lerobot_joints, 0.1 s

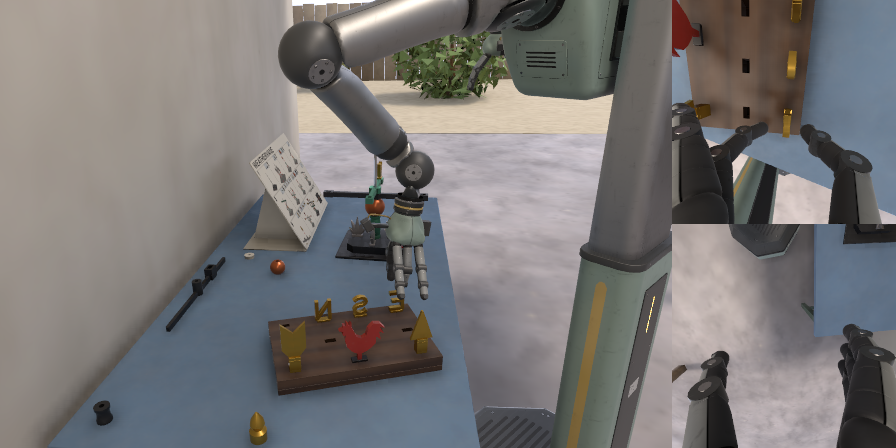R joints 133 62 -130 114 -82 17 97, 460 -371 434, 0 0 -100, 76 65 0, 126, tips 0 -75 145, 23 74 147, 0 74 147, -23 74 147. L joints 62 67 -125 130 -52 -51 -66, 205 341 111, 3 18 -98, 87 -49 -7, 37, tips 0 28 145, 23 -99 132, 0 -26 146, -23 -102 129. Torso joints 885. Base. Camera -440 1050 609, 71 -60 -36, -65 -76 -2
{"right_j1.pos": 133.0, "right_j2.pos": 61.5, "right_j3.pos": -129.9, "right_j4.pos": 114.3, "right_j5.pos": -81.5, "right_j6.pos": 16.9, "right_j7.pos": 97.0, "right_grip.pos": 100, "right_thumb_x.pos": 0.0, "right_thumb_y.pos": -75.3, "right_thumb_z.pos": 145.1, "right_index_x.pos": 23.0, "right_index_y.pos": 73.6, "right_index_z.pos": 146.7, "right_middle_x.pos": 0.0, "right_middle_y.pos": 73.6, "right_middle_z.pos": 146.7, "right_ring_x.pos": -23.0, "right_ring_y.pos": 73.7, "right_ring_z.pos": 146.7, "left_j1.pos": 62.1, "left_j2.pos": 66.9, "left_j3.pos": -124.7, "left_j4.pos": 129.8, "left_j5.pos": -51.9, "left_j6.pos": -51.5, "left_j7.pos": -65.7, "left_grip.pos": 29, "left_thumb_x.pos": 0.0, "left_thumb_y.pos": 28.3, "left_thumb_z.pos": 144.9, "left_index_x.pos": 23.0, "left_index_y.pos": -99.3, "left_index_z.pos": 132.1, "left_middle_x.pos": 0.0, "left_middle_y.pos": -26.1, "left_middle_z.pos": 146.5, "left_ring_x.pos": -23.0, "left_ring_y.pos": -102.4, "left_ring_z.pos": 129.4, "t1.pos": 885.4, "forward.pos": 0.0, "left.pos": 0.0, "turn_left.pos": 0.0}

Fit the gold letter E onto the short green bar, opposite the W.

{"right_j1.pos": 133.0, "right_j2.pos": 61.5, "right_j3.pos": -129.9, "right_j4.pos": 114.3, "right_j5.pos": -81.5, "right_j6.pos": 16.9, "right_j7.pos": 97.0, "right_grip.pos": 100, "right_thumb_x.pos": 0.0, "right_thumb_y.pos": -75.3, "right_thumb_z.pos": 145.1, "right_index_x.pos": 23.0, "right_index_y.pos": 73.6, "right_index_z.pos": 146.8, "right_middle_x.pos": 0.0, "right_middle_y.pos": 73.6, "right_middle_z.pos": 146.8, "right_ring_x.pos": -23.0, "right_ring_y.pos": 73.6, "right_ring_z.pos": 146.8, "left_j1.pos": 62.2, "left_j2.pos": 66.7, "left_j3.pos": -124.6, "left_j4.pos": 129.9, "left_j5.pos": -52.2, "left_j6.pos": -51.4, "left_j7.pos": -65.3, "left_grip.pos": 29, "left_thumb_x.pos": 0.0, "left_thumb_y.pos": 28.5, "left_thumb_z.pos": 144.9, "left_index_x.pos": 23.0, "left_index_y.pos": -102.9, "left_index_z.pos": 128.5, "left_middle_x.pos": 0.0, "left_middle_y.pos": -26.2, "left_middle_z.pos": 146.4, "left_ring_x.pos": -23.0, "left_ring_y.pos": -102.2, "left_ring_z.pos": 129.6, "t1.pos": 885.4, "forward.pos": 0.1, "left.pos": -0.1, "turn_left.pos": 0.0}
